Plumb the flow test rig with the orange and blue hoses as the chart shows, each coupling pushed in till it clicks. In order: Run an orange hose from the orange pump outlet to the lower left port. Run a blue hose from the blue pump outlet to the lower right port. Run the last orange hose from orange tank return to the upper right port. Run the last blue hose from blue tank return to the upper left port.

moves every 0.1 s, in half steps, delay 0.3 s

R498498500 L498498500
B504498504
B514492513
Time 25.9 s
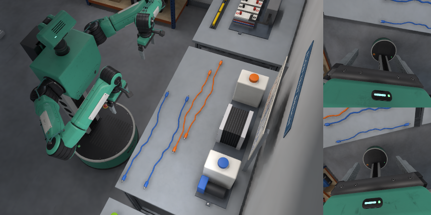C559 R432799438500600500457500410110e375780374 L463804524500600500457500410110e470790607

B526485526
B538479537
R504504493 B546475545
B549473548
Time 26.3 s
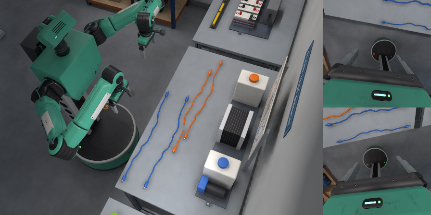C559 R436798438500600500459500409110e379780372 L464804525500600500459500409110e471790607

B547474546
B542478541
B532483532
B520489520
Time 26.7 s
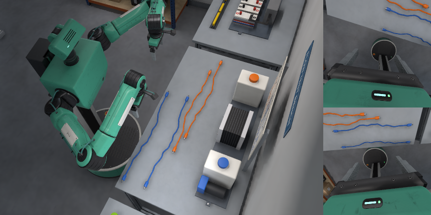C559 R460799432499600500471500404110e409781362 L477805522499600500471500404110e471790606

hold
hold
hold
hold
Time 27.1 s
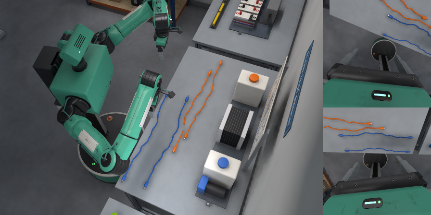C559 R475799432499600500479500402110e433780357 L484805523499600500479500402110e472790606

hold
hold
L496498499
hold
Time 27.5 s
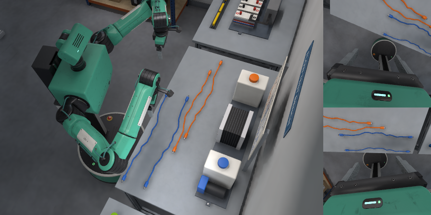C559 R474799432500600500479500402110e434780357 L484804524500600500479500402110e472790606

hold
hold
R508510500500502500500e496494499 L522510511500498500500e489494512
R518522500500506498494e492484498 L549522522500496498494e477486524
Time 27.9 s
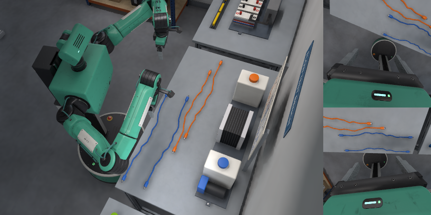C559 R474799432500600500479500402110e434780357 L483804524500600500479500402110e472790606

R526532501499516496500e490482498 L569532532499488496500e469480530
R531540500497526493490e492484500 L580538537499480494495e470480528
R531546498497532493500e500494502 L582540539500476492500e480496520
R531546498498536491494e505506503 L580542537500474490494e491514514
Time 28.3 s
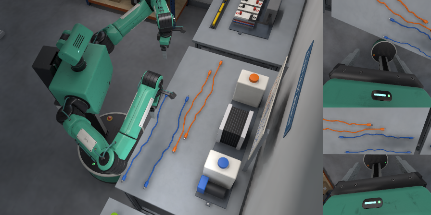C559 R477802432500600500476500403104e433779357 L490808527500600500481500402104e469789609

R531548498498536491500e511512504 L576546536500474490500e496522509
R529548498497536493494e513512507 L574546536500474490494
R529550500495536493500 L576544536500472490500
R528552502495536493494 L578544536502472490494
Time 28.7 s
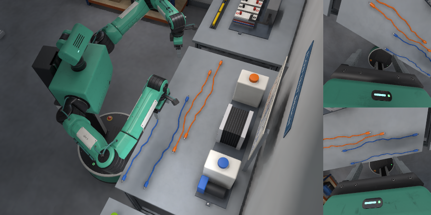C559 R484812432505600497453500412093e432777357 L508817534505600500499500400093e465788614

R530550502495536493500 L574546536502472490500
R531550498493536493494 L571548533502472490494
R529554498493536493500 L566550536502472490500
R527554499493536494494 L564552536504474491494
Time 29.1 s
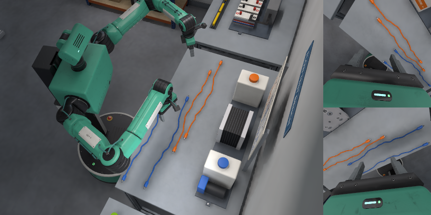C559 R491823432508599492432500427081e435779359 L524827542511599502519500402081e465792615

R525554499493538494500 L563554533504474491500
R525556499493536494494 L561554531504474491494e518516483
R523556499493536494500 L559556529504472493500e518516481
R520556502493536496494 L556554526504472493494e521518478
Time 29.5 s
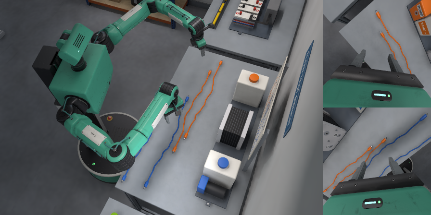C559 R498835432509598484415499448069e440782363 L539838550516598507537500407069e467796614

R520558502493536496500 L552552527506472491500e521514476
R520558502492536498495 L550548527506474491495e524514472
R516558501492536498500 L550548525506474493500
R516554501492536498494 L551548521506472493494
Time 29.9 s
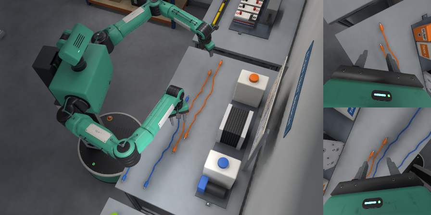C559 R504849433506597476403500476057e447788370 L553851557520597514557500418057e471800609

R516554499492536498500e525522536 L545548521506472493500
R515550499492536498494 L541546521506474491494
R512548500492536500500 L535546519507474493500
R510548500492536500494 L534544515507474493494
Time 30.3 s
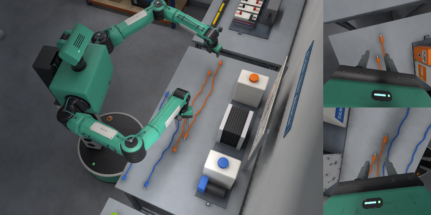C559 R507859433499595470400499500046e451792375 L563861562520596521571501429046e475803605

R510548500494536501500 L530542512507474493500
R509550498494534501500 L524542511507474495500
R506552499494526501500 L516546509505480497500
R504550499496516501500 L509544504505488497500
